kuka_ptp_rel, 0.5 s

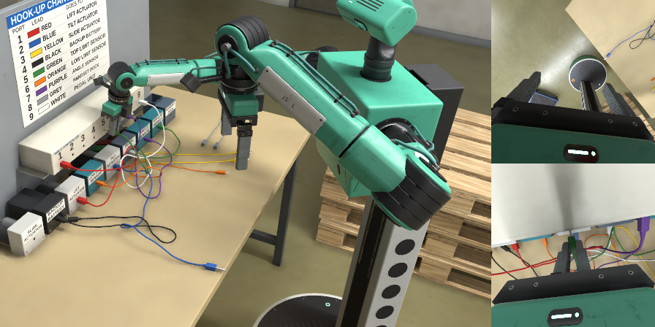R joints 58 51 -52 78 60 -90 55, 694 -470 982, 16 -10 -98, -60 -80 -2, 11. L joints 131 52 -94 95 119 -115 49, 505 318 1404, 0 0 -100, 0 -100 0, 110. Torso joints 717. Base. Camera 753 1182 1968, -25 -79 -56, -96 25 8

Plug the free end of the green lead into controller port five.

R: PTP_REL {A1 1.30, A2 -1.40, A3 -0.21, A4 -3.96, A5 -0.70, A6 0.54, A7 -2.46}
R: GRIP(0.0)
L: PTP_REL {A1 -0.06, A2 -0.10, A3 -0.03, A4 -0.13, A5 -0.05, A6 0.03, A7 -0.05}
